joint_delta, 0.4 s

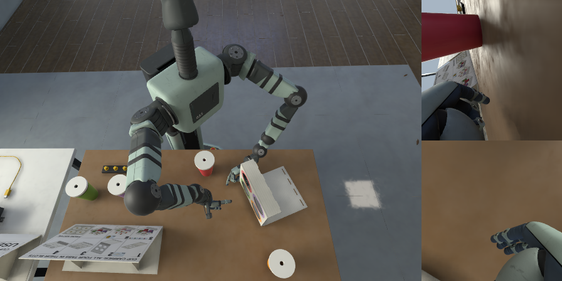R joints 117 34 10 130 0 21 101, 392 -170 104, 56 68 -47, -29 -37 -88, 81, tips 13 -10 103, 18 88 105, 3 90 105, -10 90 102. L joints 75 23 37 98 -23 -7 -173, 351 -36 13, 47 -54 -69, 67 74 -12, 61, tips 7 11 103, 12 -89 104, 6 -36 62, -8 -34 55. Torso joints 799. Base. Camera 555 -338 1106, -38 31 -87, 70 72 -5

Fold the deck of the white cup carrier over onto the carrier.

R500498501497501497502500t500500500i500501500m500500500r500500500 L488499503480497476513485t518490503i500500500m500500500r500500501 B500500500
